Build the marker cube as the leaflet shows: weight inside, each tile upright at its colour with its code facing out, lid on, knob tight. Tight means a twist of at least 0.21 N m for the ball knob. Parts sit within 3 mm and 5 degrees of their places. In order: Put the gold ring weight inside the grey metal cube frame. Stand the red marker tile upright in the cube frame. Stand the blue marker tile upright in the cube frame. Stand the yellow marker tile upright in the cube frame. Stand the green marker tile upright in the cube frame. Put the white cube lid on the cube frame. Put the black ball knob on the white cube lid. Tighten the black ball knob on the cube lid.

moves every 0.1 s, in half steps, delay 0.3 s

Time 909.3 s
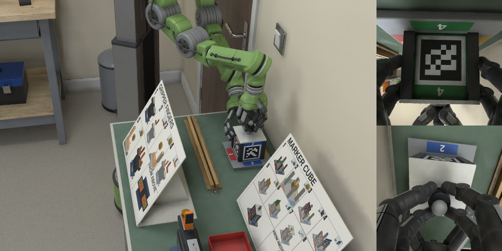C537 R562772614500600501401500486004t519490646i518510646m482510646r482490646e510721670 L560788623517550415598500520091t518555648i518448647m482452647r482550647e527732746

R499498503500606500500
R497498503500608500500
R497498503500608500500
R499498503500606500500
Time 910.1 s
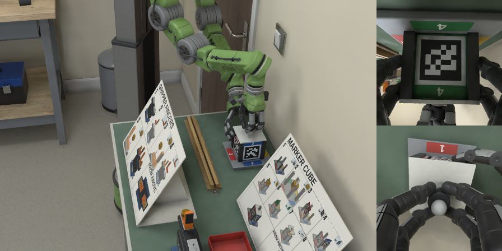C537 R562772614501600500485500599006t518489647i518511646m482511646r482490646e511727669 L560788623517550415598500520091t518555648i518448647m482452647r482550647e527732746

R499498503500606500500t500504499i500496499m500495499r500503499
R499498503500608500500t500504498i500495498m500494498r500504498
R499498503500606500500
R499498503500606500500t500503499i500497499m500496499r500503500
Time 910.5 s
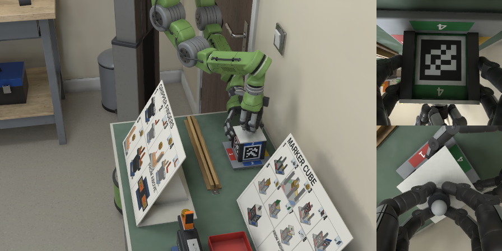C537 R562772614501600500559500581005t518490646i518511646m482510646r482490646e511730669 L560788623517550415598500520091t518555648i518448647m482452647r482550647e527732746

R499496503500608500500m500497499r500502500
R499496503500608500500t500504499i500496499m500495499r500504499
R499498503500606500500t500503499i500497499m500496499r500503499
R499498503500606500500t500502499i500498499m500497499r500502499
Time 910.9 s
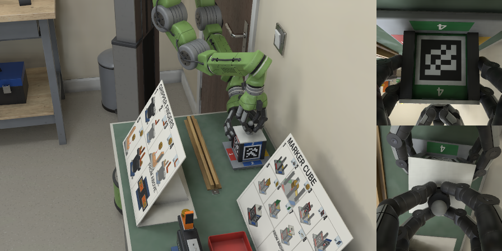C537 R562772613500600500599500515004t519490646i518510646m482510646r482490646e512732668 L560788623517550415598500520091t518555648i518448647m482452647r482550647e527732746

R499498503500606500500i500499499m500499499r500501499
R499498503500606500500t500501500r500501500
R499498503498606501500i499500500m500499500
R499498503498594501500r500501500
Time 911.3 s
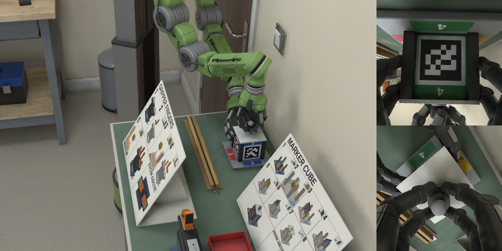C537 R562772613500600500581500441004t519490646i518510646m482510646r482490646e512734667 L560788623517550415598500520091t518555648i518448647m482452647r482550647e527732746

R500498504499568498500t499501499m500499500r499500500
R499498503499540498500
R499498503500516500500
R499498503500504500500
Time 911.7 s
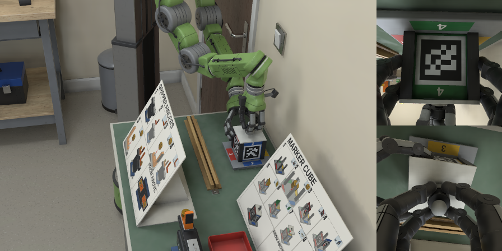C537 R562772613499600499528500404005t519490647i518511646m482511647r482490646e512735667 L560788623517550415598500520091t518555648i518448647m482452647r482550647e527732746

Rt500501500
hold
Rm500499500
Rt500500499m500499500
Rt500499500i500501500m500501500r500499500
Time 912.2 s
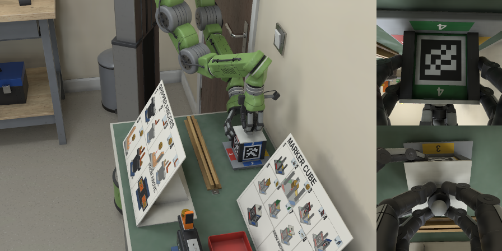C537 R562772613499600500521500402006t519489646i518511646m482511647r482489646e512735667 L560788623517550415598500520091t518555648i518448647m482452647r482550647e527732746

Rt500498500i500502500m500502500r500498500
Rt500497500i500503500m500503500r500497500
Rt500497500i500504500m500504500r500496500
Rt500493500i500509500m500508500r500490500
Rr500490500
Ri500505500r500494500
Rr500499500
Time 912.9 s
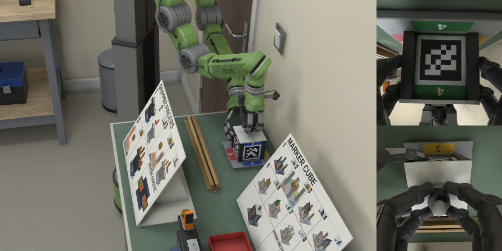C537 R562773613499600500521500402015t519484646i518515646m482515647r482485646e512735667 L560788623517550415598500520091t518555648i518448647m482452647r482550647e527732746

hold
hold
R499498503500482500500
R499496503500462500500
R499496503500432500500
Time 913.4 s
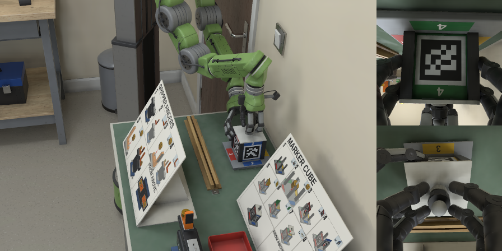C537 R562772613499600500521500402024t519480646i518520646m482520647r482480646e512735667 L560788623517550415598500520091t518555648i518448647m482452647r482550647e527732746

R499496503500408500500
R497498503500398500500
R497498503500394500500
R499498503500394500500
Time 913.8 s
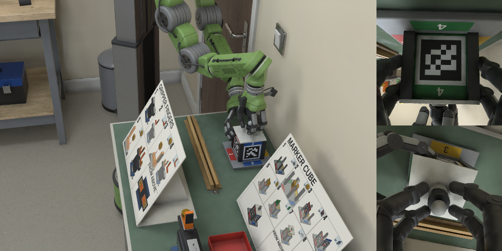C537 R562772613500600500562500422024t519480646i518520646m482520647r482480646e512734667 L560788623517550415598500520091t518555648i518448647m482452647r482550647e527732746

R499498503500394500500
R499498503500394500500
R499498503500394500500
R499496503500394500500
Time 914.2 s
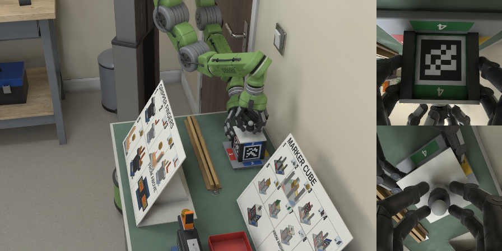C537 R562772613500600500599500488024t519480646i518520646m482520647r482480646e512733668 L560788623517550415598500520091t518555648i518448647m482452647r482550647e527732746

R497498503500394500500
R499498503499394498500
R499498503499394498500
R499496503498394501500
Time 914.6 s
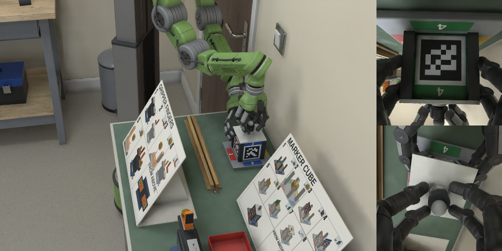C537 R562772614500600500579500561024t519480646i518520646m482520647r482480646e511731668 L560788623517550415598500520091t518555648i518448647m482452647r482550647e527732746

R497498503498394501500
R499498503500396500500
R499498503500396500500e498480501 Le501500497
R499496503500394500500
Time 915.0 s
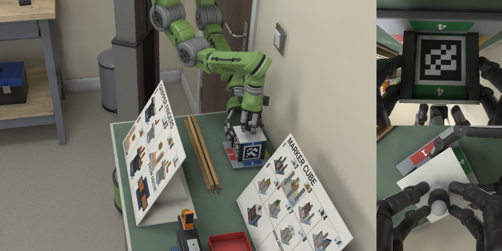C537 R562772614501600500514500599024t519480646i518520646m482520647r482480646e511729669 L560788623517550415598500520091t518555648i518448647m482452647r482550647e527732746

R498496505500394500500
R499498503500394500500
R499498503500394500500
R499498503499394498500
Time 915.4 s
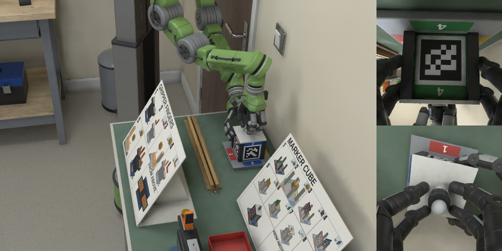C537 R562772614500600501441499580024t519480646i518520646m482520647r482480646e510725669 L560788623517550415598500520091t518555648i518448647m482452647r482550647e527733747

R497498503499394498500
R497498503500394500500
R499498503500396500500
R499500503500394500500
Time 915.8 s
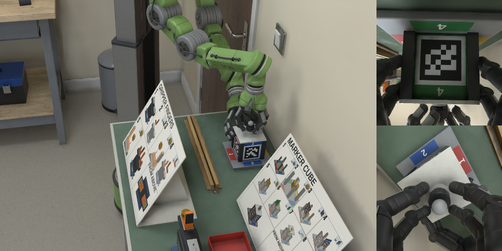C537 R561772614500600501401500515024t519480646i518520646m482520647r482480646e510722670 L560788623517550415598500520091t518555648i518448647m482452647r482550647e527733747

R499498503500394500500
R499498503499394498500
R499498503499398498500
R498498501500420500500
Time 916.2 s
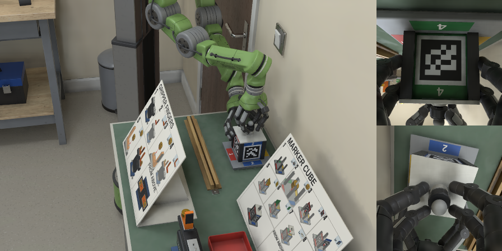C537 R561772614499600501419500442024t519480646i518520646m482520647r482480646e510719670 L560788623517550415598500520091t518555648i518448647m482452647r482550647e527733747

R498496501500446500500
R498496501498472501500
R499498503
R499498503500500500500
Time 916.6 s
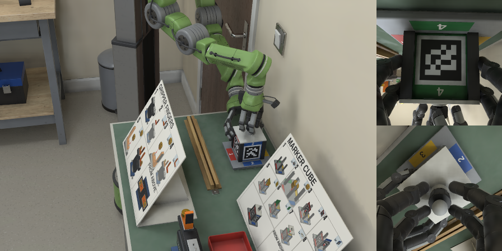C537 R561772613499600500465500406024t519480646i518520646m482520647r482480646e509717670 L560788623517550415598500520091t518555648i518448647m482452647r482550647e527733746

hold
Rt500502500i500498500m500497500r500502500
Rt500505500i500493500m500495500r500507500
Ri500491500m500495500r500504500
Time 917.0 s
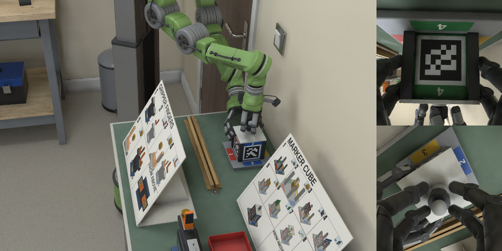C537 R561772613499600500469500405024t519480646i518520646m482520647r482480646e509717670 L560788623517550415598500520091t518555648i518448647m482452647r482550647e527733747

Rt500505500i500496500m500494500r500504500
Rt500505500i500496500m500495500r500504500
Rm500496500r500504500
Rt500504498i500494498m500494497r500505498
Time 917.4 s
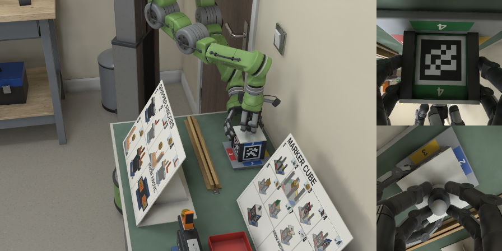C537 R561772613499600500469500405012t519486646i518513646m482515647r482485646e509717670 L560788623517550415598500520091t518555648i518448647m482452647r482550647e527733747

Rt500508496i500487494m500487494r500511495
Ri500488495m500489495
Ri500489496m500490496
Rt500508496i500489495m500489495r500509496
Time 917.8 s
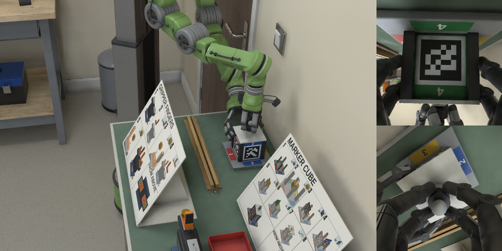C537 R561773613499600500469500405005t519490646i518510645m482509645r482490645e509717670 L560788623517550415598500520091t518555648i518448647m482452647r482550647e527733747

R500496504t499508497m500490496r500508497
Ri500489496
R500496504500502500500i500490496
R500498504500514500500
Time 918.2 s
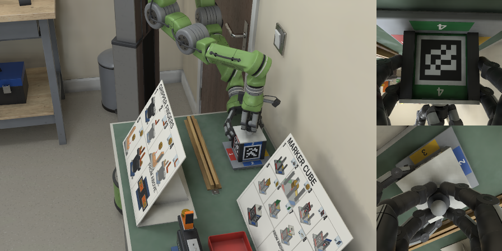C537 R561773613499600500469500405002t519491645i518509645m482508645r482492644e509717670 L560788623517550415598500520091t518555648i518448647m482452647r482550647e527733747

R499498503500532500500t500506498i500492497m500492497r500505499
R499498503499562498500r500505498
R499500503500590500500i500491496m500491496
R499498503500604500500t499503499i500494498m500494498r500503499
R499498503500606500500i500495498m500495498r500502499
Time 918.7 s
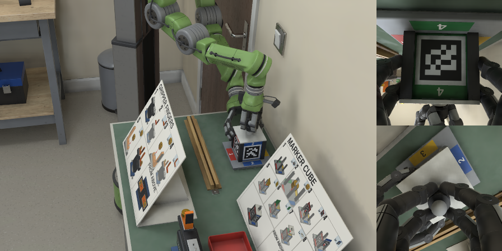C537 R561773613499600500454500411002t519491646i518509645m482508645r482492645e509718670 L560788623517550415598500520091t518555648i518448647m482452647r482550647e527733747

R499498503500606500500i500496498m500496498r500501499
R499500503500606500500t500502499i500497499m500497499r501500500
R499498503498608501500i500498499m500498499r500499500
R499498503498608501500
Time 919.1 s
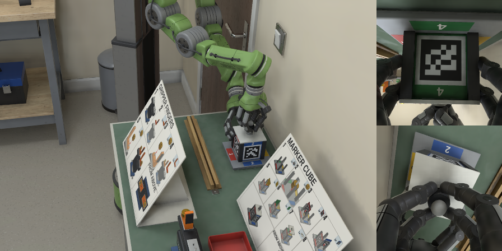C537 R561773614500600501406500467003t519490646i518509646m482509646r482491645e510721670 L560788623517550415598500520091t518555648i518448647m482452647r482550647e527733746

R499498503500608500500i500497499m500497499r500501500
R499498503500606500500t499504498i500495498m500496498r500502499
R499498503500606500500i500494498m500495498r500503499
R499498503500606500500t499505498i500494498m500494498r500504499
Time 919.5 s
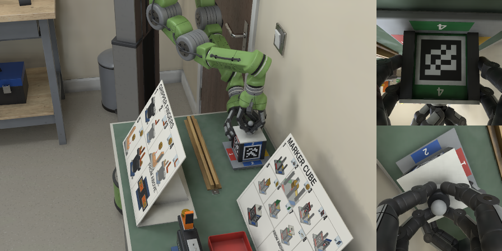C537 R562773614500600500410500543004t519490646i518510646m482509646r482490645e510724670 L560788623517550415598500520091t518555648i518448647m482452647r482550647e527733746

R499498503500606500500t500506498i500493498m500493498r500505499
R499498503500606500500i500493497
R499498503500606500500
R499498503500608500500t499504498i500496498m500496498r500502499
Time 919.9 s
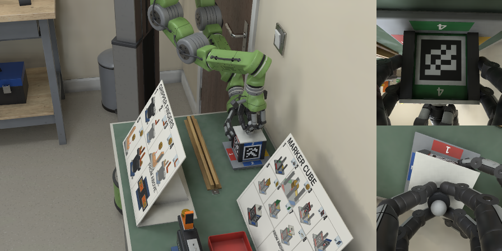C537 R562773614501600500466500594003t519490646i518509646m482509645r482491645e510727669 L560788623517550415598500520091t518555648i518448647m482452647r482550647e527733747

R498498501500608500500t499502499i500498499m500498499r500501500
R498498501500606500500i500499499m500499499r500499500
R499498503500606500500t500501500i500499500m500499500r500498501
R499498503500608500500
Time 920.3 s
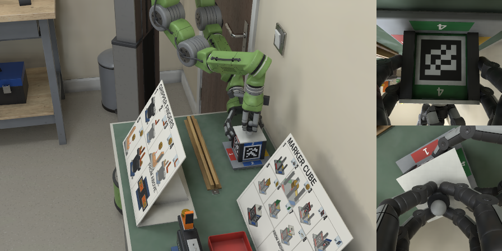C537 R562773614501600500543500591003t519490646i518509646m482508646r482491645e511729669 L560788623517550415598500520091t518555648i518448647m482452647r482550647e527733747

R499498503500608500500t500502499i500497499m500497499r500499500
R497498503500606500500i500498499m500498499
R497498503500606500500t499501499i500499499m500499499r500499500
R499498503500608500500i500499500m500499500
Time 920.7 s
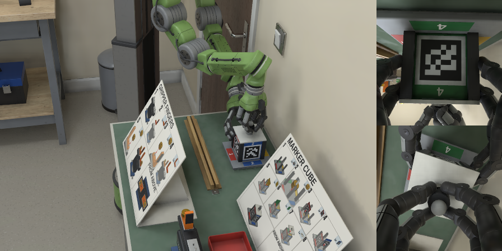C537 R562772614500600499594500534004t519490646i518510646m482509646r482490646e511732668 L560788623517550415598500520091t518555648i518448647m482452647r482550647e527733747

R499498503500608500500t500502499i500497499m500497499r500501500
R499498503500606500500t500506498i500494498m500493498r500505499
R499498503499606498500i500493497m500492497r500506498
R497498503499602498500
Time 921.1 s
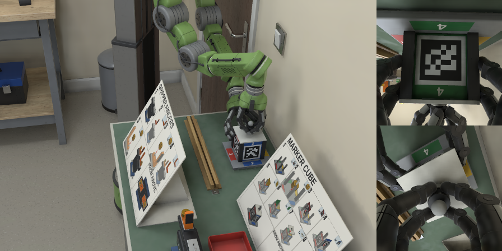C537 R562773613500600499591500458005t518489646i518510646m482510646r482489646e512733668 L560788623517550415598500520091t518555648i518448647m482452647r482550647e527733747

R498498505500580500500t499504499i500496499m500495498r500503499
R500498504500554500500t499502499i500497499m500497499r500501500
R500498504500528500500i500498499m500498499r501500500
Rt500501499i500499499m500498499r500499500
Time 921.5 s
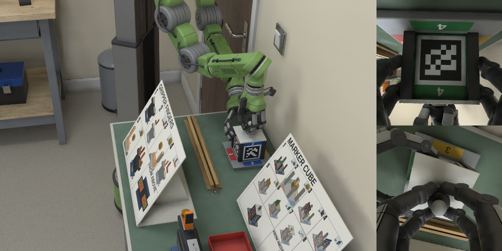C537 R562773613500600499538500407002t519491646i518509646m482509646r482491645e512735668 L560788623517550415598500520091t518555648i518448647m482452647r482550647e527733747

Rm500499500
R499498503500500500500t500501500i500499500
Rm500498499r500501500
Rt500501500i500499500m500499500r500501500
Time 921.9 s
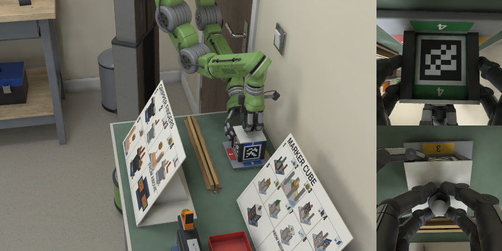C537 R562773613499600500521500402004t519490646i518510646m482510646r482490646e512735667 L560788623517550415598500520091t518555648i518448647m482452647r482550647e527733747

Rt500500499i500501500m500501500r500499500
Rt500499500r500498500
Rt500498500i500502500m500502500r500497500
Rt500497500i500503500m500503500r500496500
Rt500493500i500507500m500508500r500493500
Rt500493500i500510500m500510500r500491501
Rm500507500
Ri500504501r500497501
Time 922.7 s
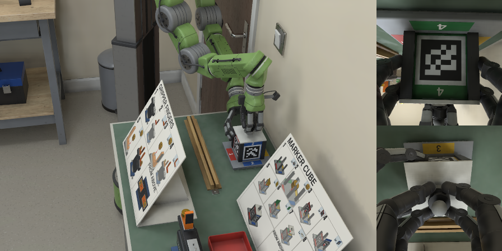C537 R562773613499600500520500402009t519487646i518512646m482513646r482487645e512735667 L560788623517550415598500520091t518555648i518448647m482452647r482550647e527733747

Rt500499500m500500501
Rm500499500
hold
hold
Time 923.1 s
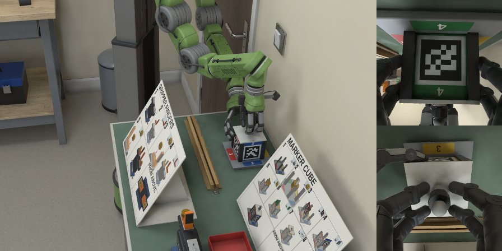C537 R562773613499600500520500402024t519481646i518520647m482520647r482480647e512735667 L560788623517550415598500520091t518555648i518448647m482452647r482550647e527733747

R499498503500482500500
R499498503500460500500
R497496503500432500500
R497496503500410500500
R497498503500398500500
R499498503500394500500
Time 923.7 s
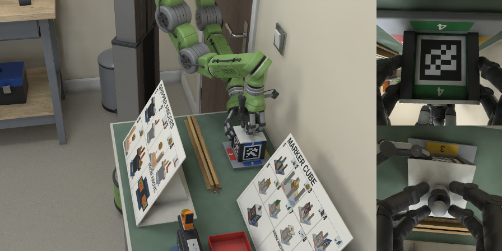C537 R562773613499600500547500412024t519480646i518520647m482520646r482480647e512735667 L560788623517550415598500520091t518555648i518448647m482452647r482550647e527733747

R499498503500392500500
R500496500500394500500
R499496503500394500500
R499496503500394500500
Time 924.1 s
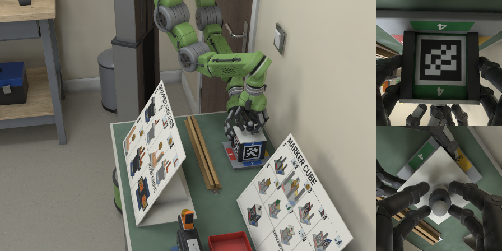C537 R562773613500600499595500469024t519480646i518520647m482520646r482480647e512733668 L560788623517550415598500520091t518555648i518448647m482452647r482550647e527733747

R497498503500394500500
R497498503500394500500
R499498503500394500500
R499498503500394500500
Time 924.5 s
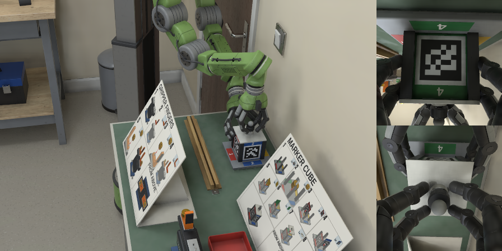C537 R562773614500600500590500544024t519480646i518520647m482520646r482480647e511731668 L560788623517550415598500520091t518555648i518448647m482452647r482550647e527733747

R499498503499394498500
R499498503499396498500
R499498503500396500500
R499498503498394501500e498480501 Le501500497
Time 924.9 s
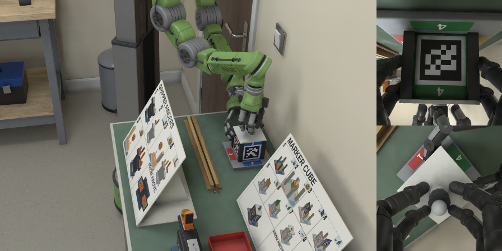C537 R562773614501600500533500595024t519480646i518520647m482520646r482480647e511729669 L560788623517550415598500520091t518555648i518448647m482452647r482550647e527733747

R499498503498392501500
R499498503500394500500
R500498504500394500500
R497498503500394500500
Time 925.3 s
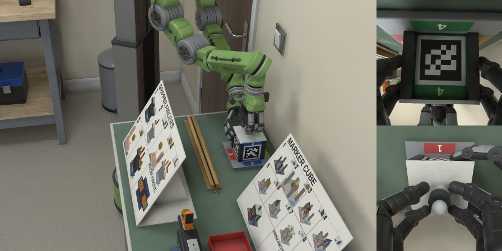C537 R562773614500600500457500590024t519480646i518520647m482520646r482480647e510726669 L560788623517550415598500520091t518555648i518448647m482452647r482550647e527733747

R497496503500396500500
R499496503500396500500
R499498503500394500500
R499498503500394500500
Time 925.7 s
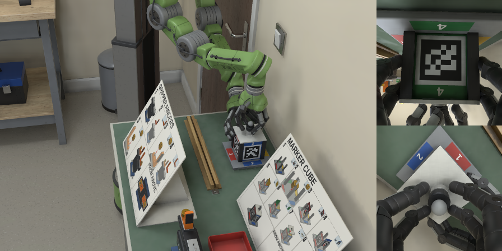C537 R562773614500600501406499534024t519480646i518520647m482520646r482480647e510723670 L560788623517550415598500520091t518555648i518448647m482452647r482550647e527733747

R499498503499394498500
R499498503499394498500
R498498501500394500500
R498498501500398500500
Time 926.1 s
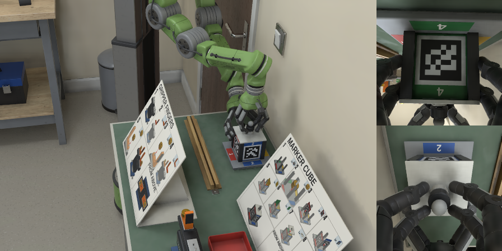C537 R561773614499600501409500459024t519480646i518520647m482520646r482480647e510720670 L560788623517550415598500520091t518555648i518448647m482452647r482550647e527733747

R499498503500420500500
R497498503500446500500
R499496503500472500500
hold
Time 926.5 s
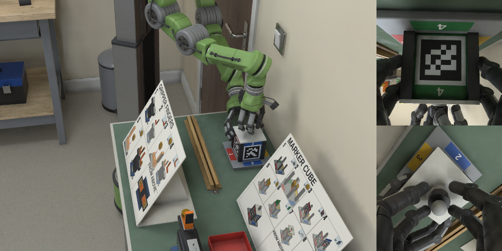C537 R561773613499600500458500409024t519480646i518520647m482520646r482480647e509717670 L560788623517550415598500520091t518555648i518448647m482452647r482550647e527733747

hold
hold
Rt500504501i500494500m500495500r500505500
hold
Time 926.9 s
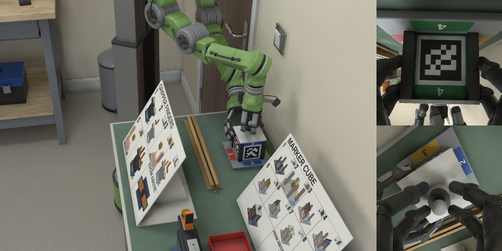C537 R562772613499600500469500405024t519480646i518520647m482520646r482480647e509716670 L560788623517550415598500520091t518555648i518448647m482452647r482550647e527733747

Rt500504500i500494500m500495500r500505500
Ri500498499m500498499r500502499
Rt500507497i500490496m500491496r500510496
Rt500502500i500498500m500498500r500502500
Rt500504499i500493498m500494499r500506499
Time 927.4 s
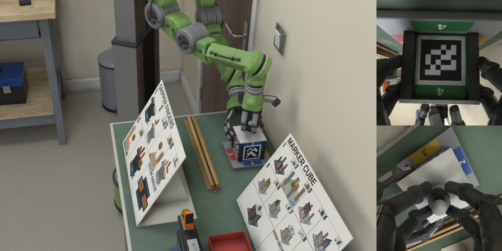C537 R562772613499600500469500405014t519485647i518514647m482515646r482485647e509716670 L560788623517550415598500520091t518555648i518448647m482452647r482550647e527733747

Rt500509496i500485493m500486494r500514494
Rt500513494i500480490m500481491r500519491
Rt500508496i500486494m500487494r500513494
Rt499507497i500488495m500489495r500510495
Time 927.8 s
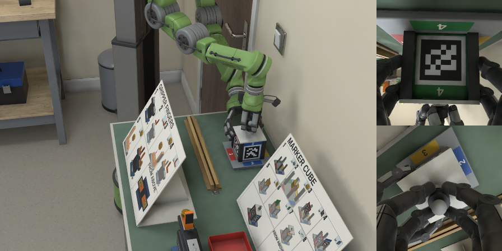C537 R561772613499600500469500405003t519490645i518509645m482509645r482491645e509716670 L560788623517550415598500520091t518555648i518448647m482452647r482550647e527733747

Rt499505499i500492497m500492497r500508497
Rt499503499i500493497m500494498r500506498
Rt499502499i500495498m500495498r500504498
Rt499501500i500497499m500497499r500502499
R499498503500508500500t499499500i500499500m500499500r500500501
R499500503500520500500i500499500m500501500r500499500
R499500503500546500500t500499500i500500501m500501500r500499500
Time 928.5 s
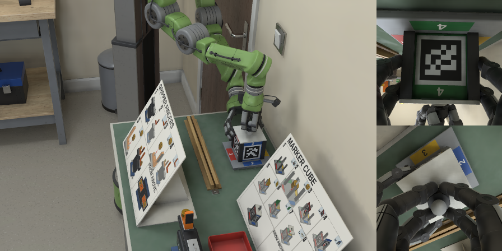C537 R561772613499600500469500405002t519491645i518508645m482509645r482491645e509717670 L560788623517550415598500520091t518555648i518448647m482452647r482550647e527733747

R499500503500578500500i500501500r500499500
R499500503498598501500i500499499m500499500
R499500503498606501500t500502500i500497499m500497500r500501500
R499500503500606500500i500496499m500496499r500503500
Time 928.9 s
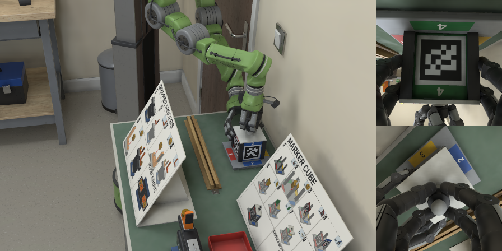C537 R561772613499600501447500415004t519489645i518509646m482510645r482490645e510718670 L560788623517550415598500520091t518555648i518448647m482452647r482550647e527733747

R499500503499608498500t500503499r500503499
R499500503500608500500 Lt500491500i500521499m500517499r500480499
R499500503500606500500t499501500i500498500m500498500r500501500
R499500503500606500500m500499500r500500501
